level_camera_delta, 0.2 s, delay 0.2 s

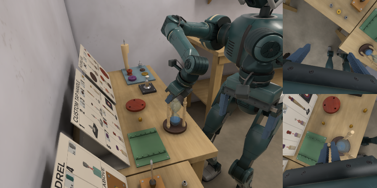R 86 429 651, -37 85 36, 69 -1 72, 8. L 248 343 392, 0 100 0, -57 0 82, 110. Base. Camera 1423, -4 52 85, 100 7 0

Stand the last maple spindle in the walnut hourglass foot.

R500510500500500500492 L500500500 B500500500
